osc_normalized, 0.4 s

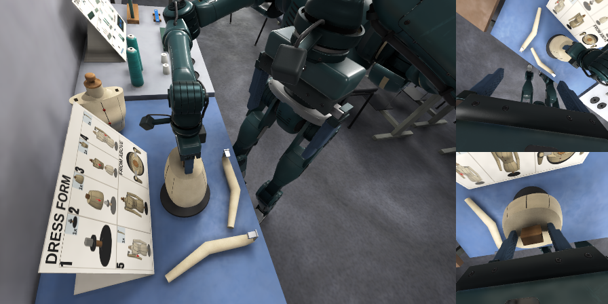R 499 0 212, 0 0 -100, -38 -93 0, 62. L 445 180 478, 0 0 -100, 0 -100 0, 110. Base. Camera 691 291 704, -48 -39 -78, -76 63 16

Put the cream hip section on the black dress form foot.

[0.003, -0.003, 0.106, 0.000, 0.000, 0.000, -0.12, 0.000, 0.000, 0.000, 0.000, 0.000, 0.000, -1.00, 0.000, 0.000, 0.000]
